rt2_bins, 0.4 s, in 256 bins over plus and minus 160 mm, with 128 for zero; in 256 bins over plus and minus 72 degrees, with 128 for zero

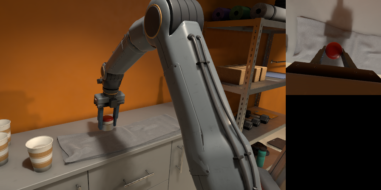R 501 -518 950, 16 -16 -97, -70 -72 0, 61. Camera 190 274 1349, 17 -94 -28, -98 -19 3

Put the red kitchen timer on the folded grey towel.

0 115 125 87 128 128 128 145
